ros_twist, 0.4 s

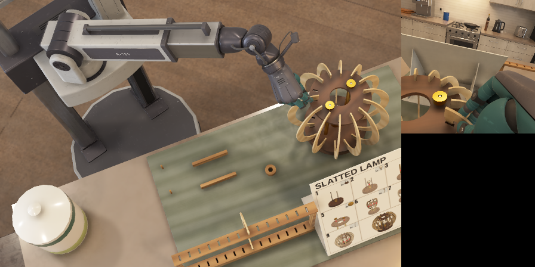R 642 452 1177, 28 39 -88, 90 -42 10, 0, tips 15 41 121, 23 57 122, 6 55 122, -8 29 64, -17 31 56. Base. Camera 1195 -48 2714, -39 12 -91, 57 81 -14

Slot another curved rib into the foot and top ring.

twist: {linear: {x: 0.000, y: -0.002, z: -0.005}, angular: {x: 0.04, y: -0.02, z: 0.00}}
gripper: {position: 0.000}
thumb: {thumb_x: 0.000, thumb_y: 0.000, thumb_z: 0.000}
index: {index_x: 0.000, index_y: 0.000, index_z: 0.000}
middle: {middle_x: 0.000, middle_y: 0.000, middle_z: 0.000}
ring: {ring_x: 0.000, ring_y: 0.000, ring_z: 0.000}
little: {little_x: 0.000, little_y: 0.000, little_z: 0.000}
cmd_vel: {linear: {x: 0.000, y: 0.000}, angular: {z: 0.000}}
